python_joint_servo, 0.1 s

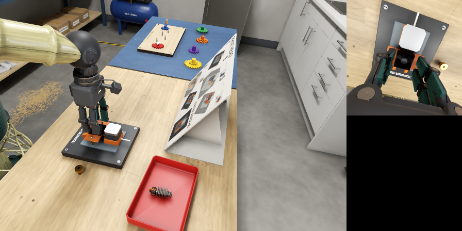R joints 136 11 59 101 134 68 56, 637 125 90, 0 0 -100, 22 -98 0, 47. Torso joints 422. Camera 1025 -255 573, -26 71 -65, 91 41 8
arm.servo_j([2.370, 0.189, 1.030, 1.761, 2.340, 1.188, 0.970])
arm.gripper.move(0.047)
torso.move(0.422)

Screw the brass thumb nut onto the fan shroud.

arm.servo_j([2.380, 0.221, 1.028, 1.767, 2.340, 1.208, 0.950])
